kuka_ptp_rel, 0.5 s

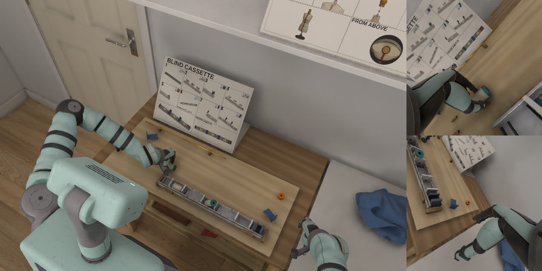R joints 23 117 -34 113 131 -31 -13, 441 -427 142, 0 -1 -100, 91 42 0, 74, tips 13 -4 104, 17 81 107, 3 83 105. L joints 101 55 -110 115 59 -67 124, 518 138 33, 0 0 -100, -100 0 0, 12, tips 12 -22 105, 13 -56 106, 5 -37 62. Torso joints 205. Base. Camera -39 -340 1128, 54 31 -78, 50 -87 0

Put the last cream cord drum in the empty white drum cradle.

R: PTP_REL {A1 0.03, A2 -0.01, A3 -0.09, A4 -0.05, A5 0.13, A6 0.02, A7 -0.17}
R: GRIP(73.9)
L: PTP_REL {A1 5.62, A2 0.65, A3 1.84, A4 2.39, A5 8.04, A6 -2.87, A7 -1.38}
L: GRIP(0.0)
L: SET_thumb({thumb_x 0.5, thumb_y -16.3, thumb_z -5.1})
L: SET_index({index_x 2.0, index_y 14.8, index_z -5.0})
L: SET_middle({middle_x 0.1, middle_y -0.4, middle_z -4.9})
